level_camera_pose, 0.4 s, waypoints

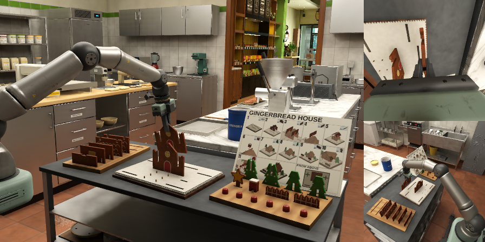R -58 346 1516, 18 98 8, 55 -17 82, 8. Base. Camera 525, 0 20 98, 100 -1 0
R486586629518598508555483582008 B500500500

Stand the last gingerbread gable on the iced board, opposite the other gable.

R498588615518598506557484581008
